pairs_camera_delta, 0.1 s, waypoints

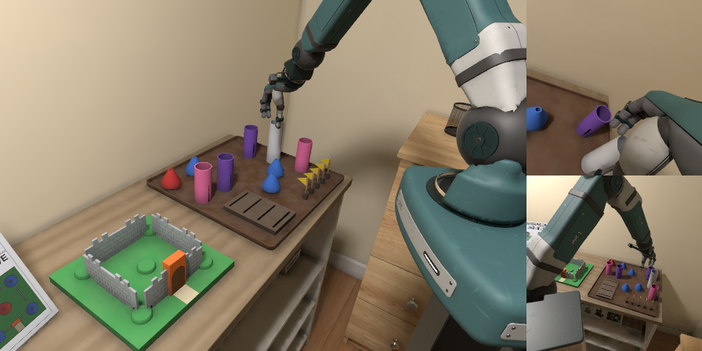R 25 -165 1036, -10 87 49, -43 -48 76, 64, tips 15 7 124, 21 87 125, 4 86 125. Base. Camera 557, 9 -86 -51

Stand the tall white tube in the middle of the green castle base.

position x=+20 y=-21 z=+50 rotation rx=+1.4 ry=+1.7 rz=-0.7 grip=-1 thumb thumb_x=+0 thumb_y=+0 thumb_z=+0 index index_x=+0 index_y=+0 index_z=-1 middle middle_x=+0 middle_y=-1 middle_z=+0 | base forward=+0 left=+0 turn_left=+0.0
